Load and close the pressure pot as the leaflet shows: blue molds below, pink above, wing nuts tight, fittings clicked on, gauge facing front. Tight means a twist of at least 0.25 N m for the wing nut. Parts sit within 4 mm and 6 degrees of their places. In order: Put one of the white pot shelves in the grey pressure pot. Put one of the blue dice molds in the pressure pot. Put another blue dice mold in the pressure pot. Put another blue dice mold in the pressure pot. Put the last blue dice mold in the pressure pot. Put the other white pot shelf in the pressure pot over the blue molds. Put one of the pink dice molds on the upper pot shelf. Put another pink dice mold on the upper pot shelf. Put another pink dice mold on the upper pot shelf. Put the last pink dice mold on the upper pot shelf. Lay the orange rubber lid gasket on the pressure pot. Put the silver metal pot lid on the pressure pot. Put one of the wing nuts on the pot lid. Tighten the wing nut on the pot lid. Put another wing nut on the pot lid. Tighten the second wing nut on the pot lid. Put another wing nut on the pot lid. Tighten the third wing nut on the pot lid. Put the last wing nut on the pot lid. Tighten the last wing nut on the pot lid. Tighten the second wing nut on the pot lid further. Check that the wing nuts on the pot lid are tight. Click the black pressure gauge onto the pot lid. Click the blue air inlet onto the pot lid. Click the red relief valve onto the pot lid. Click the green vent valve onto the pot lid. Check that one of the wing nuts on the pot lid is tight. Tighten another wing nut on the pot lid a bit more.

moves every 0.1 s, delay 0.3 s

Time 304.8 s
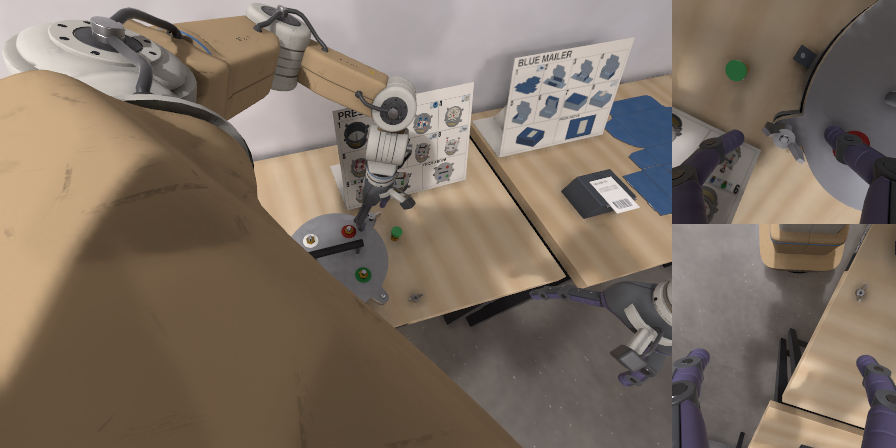C560 R596616270500600500443500582126t500426646i500574647e605534220 L526654346499600500435500424068t500542646i500458646e480561359 E555560

L499499499501509500500t500495500i500505500
L500498499500519500500t500495500i500505500
L500498499500530500500t500495500i500505500
L499498499500538500500t500495500i500505500
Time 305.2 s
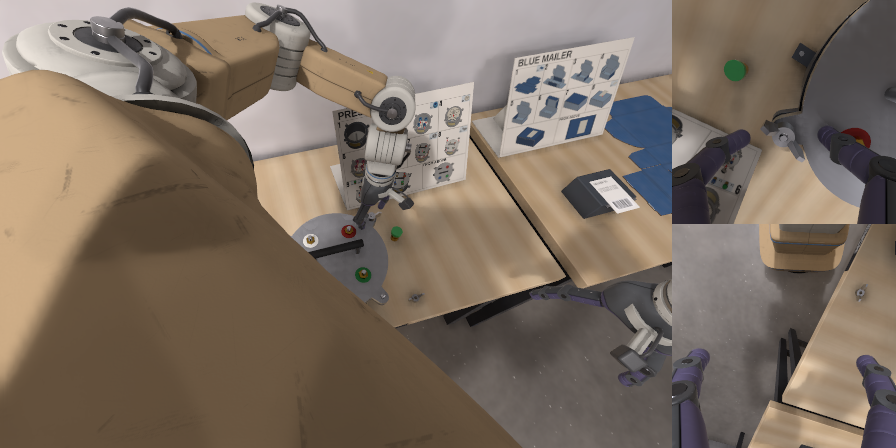C560 R596616270500600500443500582126t500426646i500574647e605534220 L526654346499600500432500427057t500537646i500463646e480561359 E555560

L499498499500542500500t500495500i500505500
L500499499500542500500t500495500i500505500
L500499498500543500500t500495500i500505500e506493501
L500498498500543500500t500497499i500503499
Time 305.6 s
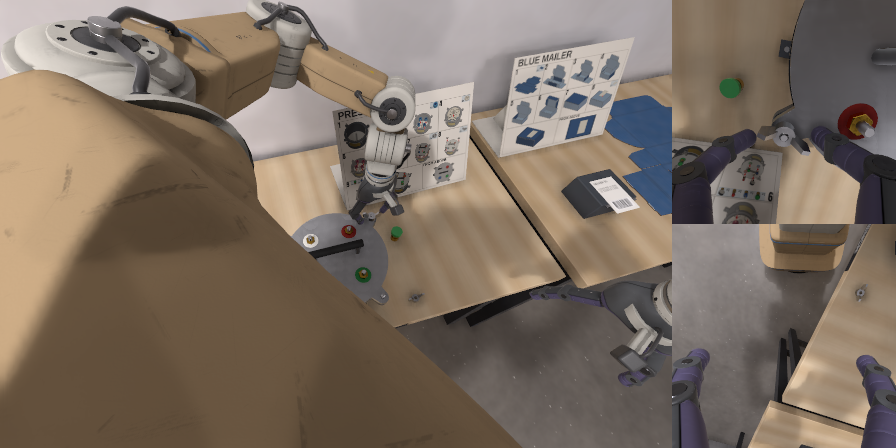C560 R596616270500600500443500582126t500426646i500574647e605534220 L526654346500600500409500459047t500531646i500468646e481560359 E555560

L500498498500542500500t500492498i500511498
L499498498500543500500t500488496i500517495
L499498498500543500500t500487496i500519494
L499498498500542500500t500489497i500515495
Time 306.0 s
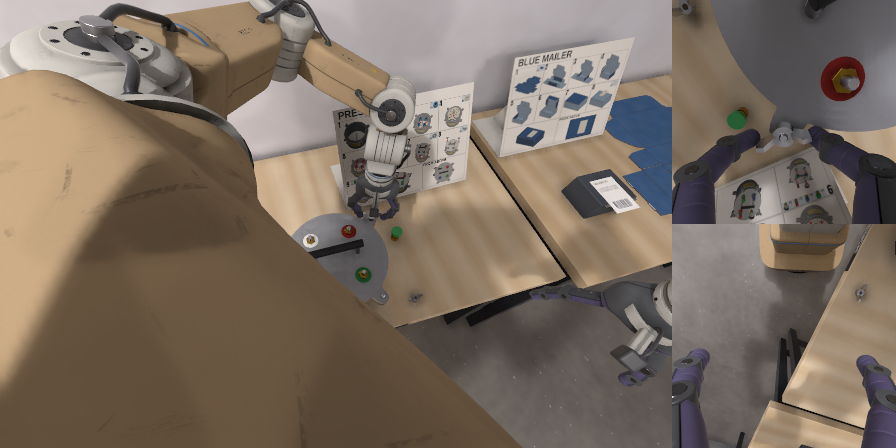C560 R596616270500600500443500582126t500426646i500574647e605534220 L526654346500600500404500529038t500527646i500473646e482557360 E555560

L499498499501542500500t500505503i500495503e506493501
L499498500501541500500t500501501i500501501e506492501
L498499499500534500500t500496499i500508498e505495500
L499499498500524500500t500491497i500515495
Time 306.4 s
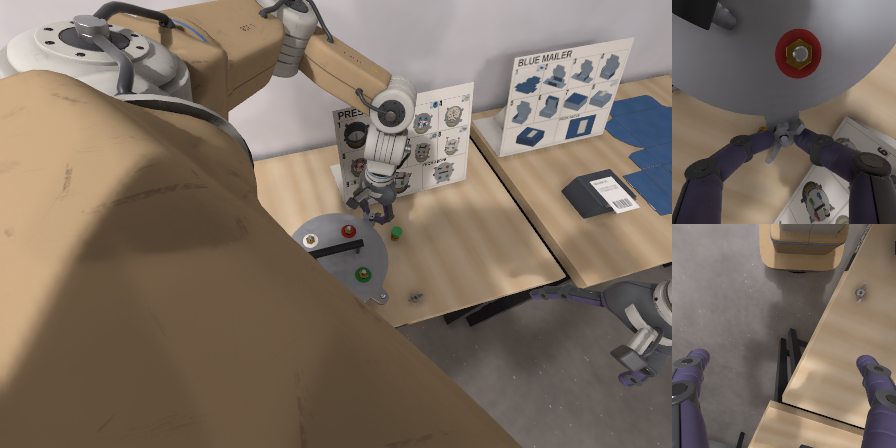C560 R596616270500600500443500582126t500426646i500574647e605534220 L526653346500600500441500581014t500516643i500486643e483554361 E555560

L499499499500513500500i500513495
Lt500491497i500515495
hold
hold
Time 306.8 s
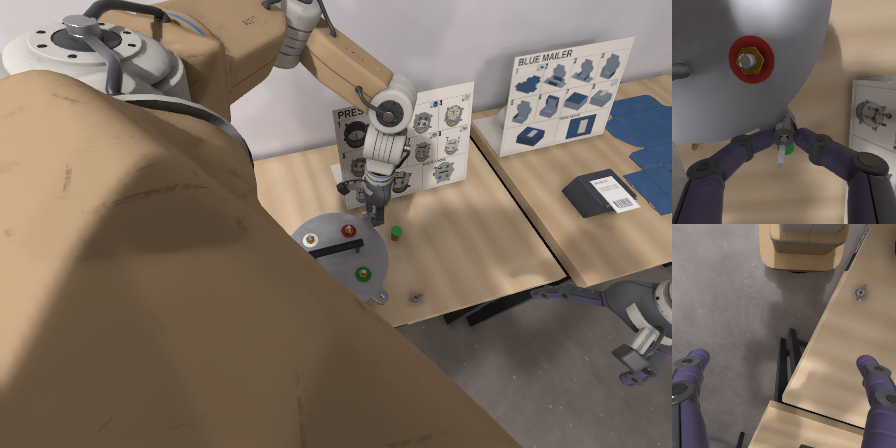C560 R596616270500600500443500582126t500426646i500574647e604534220 L526653346501600500482500598014t500516644i500485644e484552361 E555560

L499499499501507500500i500515494
L499499499501516500500
L499499499500525500500i500516494
L499499499500531500500
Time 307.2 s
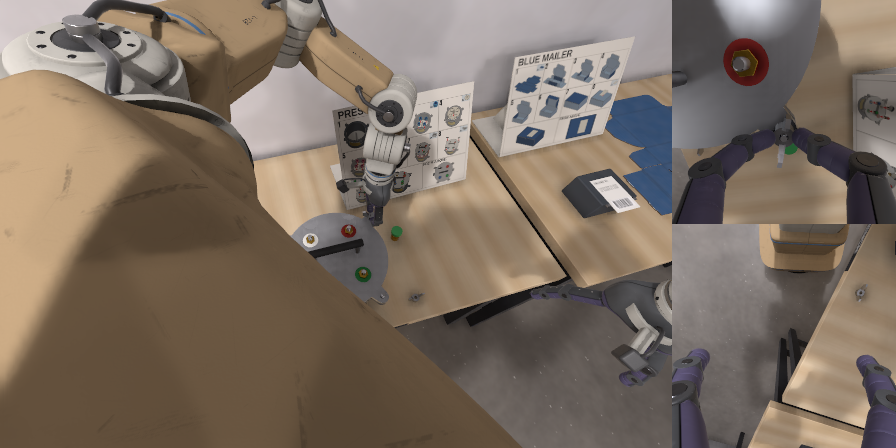C560 R596616270500600500443500582126t500426646i500574647e604534220 L526653346501600500483500599014t500515644i500485645e484552361 E555560

L499499499500535500500
L499499499500534500500
L499499499501527500500
L499499499501520500500
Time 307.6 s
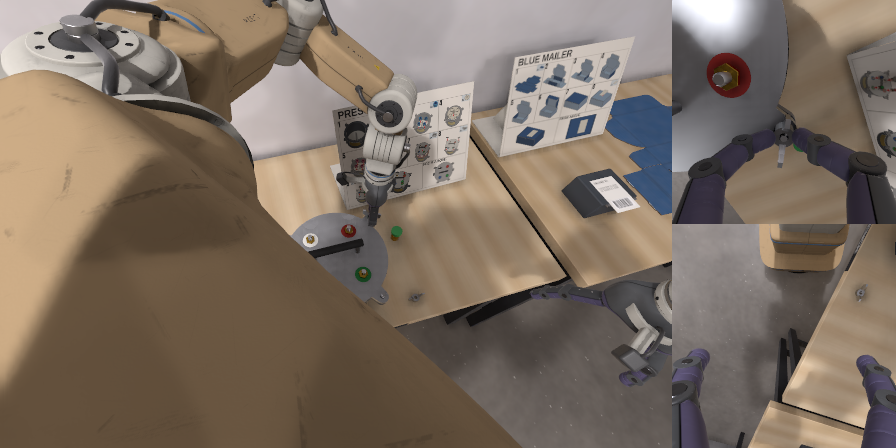C560 R596616270500600500443500582126t500426646i500574647e604534220 L526653346501600500524500597013t500515644i500485645e485551361 E555560

L499499499500511500500
hold
hold
L499499499500509500500
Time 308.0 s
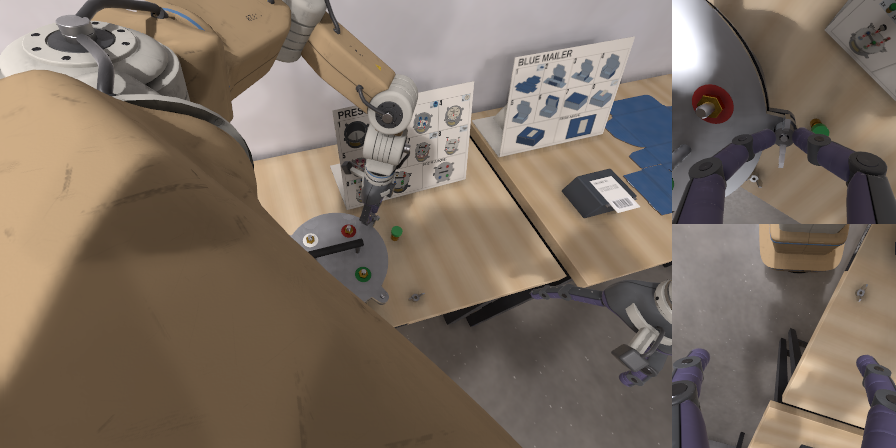C560 R596616270500600500443500582126t500426646i500574647e604534220 L526653346501600500555499584013t500515644i500485645e486550361 E555560

L499499498500519500500e506495499
L499499498501528500500
L499499498501536500500
L499499498500540500500
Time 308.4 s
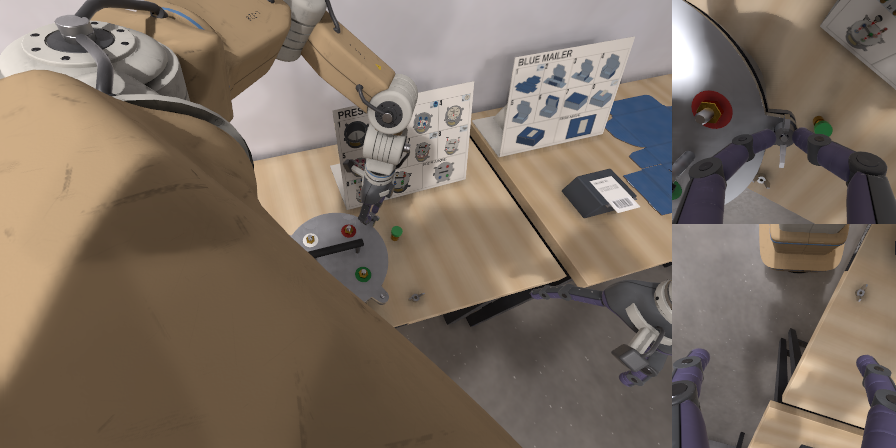C560 R596616270500600500443500582126t500426646i500574647e605534220 L526653346501600499562500579014t500515644i500485645e486549361 E555560

L500499497500541500500
L501500496500542500500t500490496i500512495
L500500497500540500500t500492497i500509496e503501499
L500500498500533500500t500497499i500503499
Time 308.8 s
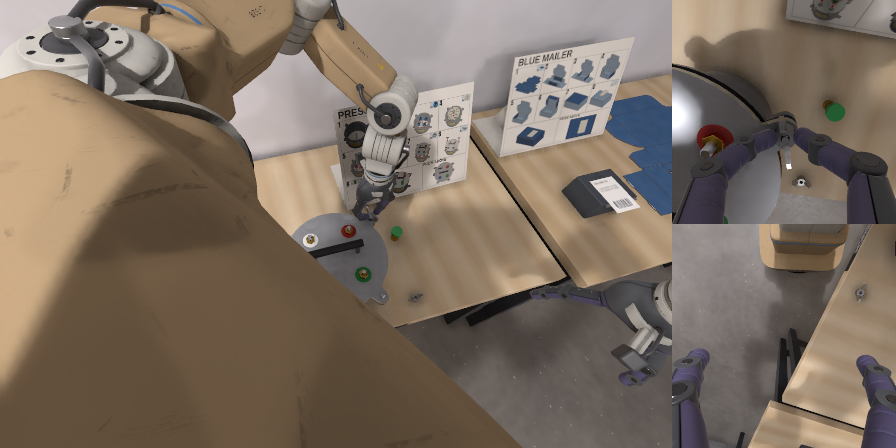C560 R596616270500600500443500582126t500426646i500574647e605534220 L526653346501600500594500533012t500516644i500487644e488546361 E555560

L500500498500524500500t500499500i500502500
L500500498500513500500
hold
L499500498500501500500
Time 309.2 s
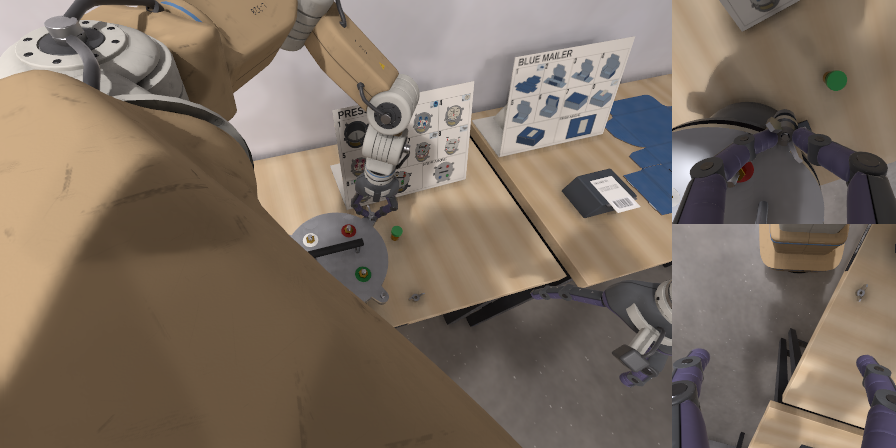C560 R596616270500600500443500582126t500426646i500574647e605534220 L526653346500600500598500481013t500516644i500486645e489545361 E555560

hold
hold
L500500498500504500500
L499500498500508500500e501504499
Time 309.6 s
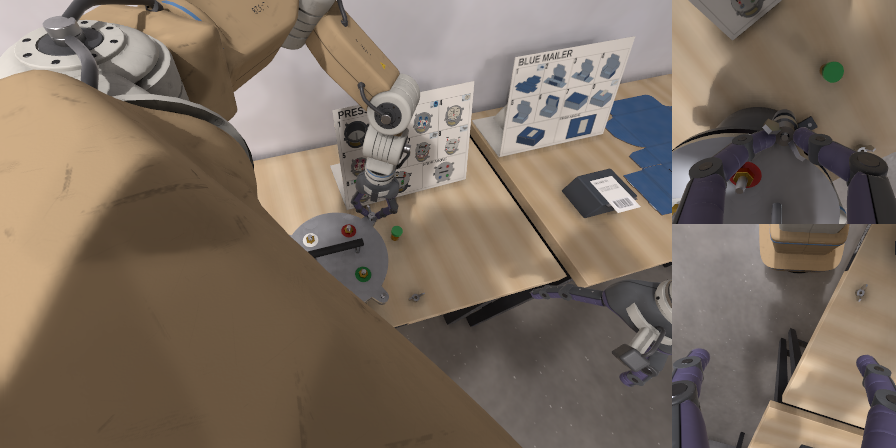C560 R596616270500600500443500582126t500426646i500574647e605534220 L526653346500600500596500473015t500516644i500485645e489545361 E555560

L499500498500513500500e499506499
L499500498500517500500e500504499
L499500498500519500500
L499500498500519500500t500496499i500506498
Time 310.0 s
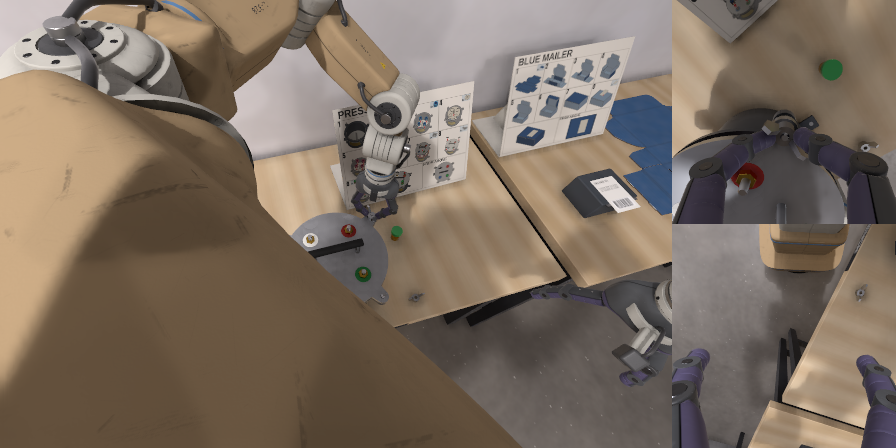C560 R596616270500600500443500582126t500426646i500574647e605534220 L526653346500600499594500465015t500517645i500485645e488546361 E555560

L499500498500515500500
L500499498500511500500t500494498i500508497
L500499498500506500500t500493498i500509497
Li500511496
